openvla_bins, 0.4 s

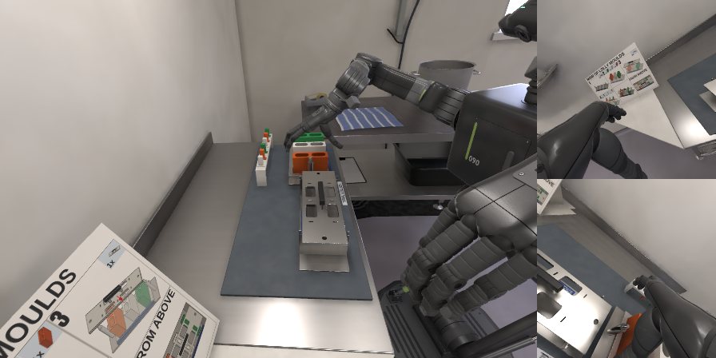R 140 -88 833, 6 86 51, -100 4 6, 96, tips 15 -35 108, 21 128 109, 4 128 110, -13 129 106, -29 121 88. L 200 91 262, 8 84 54, 99 -12 5, 96, tips 15 12 123, 21 -106 124, 4 -106 125, -13 -107 122, -28 -104 102. Base. Camera 534, -8 -84 -54

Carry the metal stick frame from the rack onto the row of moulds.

127 165 67 131 123 123 255 128 128 128 128 128 128 128 128 128 128 128 128 128 128 128 128 128 128 128 128 128 255 128 128 128 128 128 128 128 128 128 128 128 128 128 128 128 128 128 128
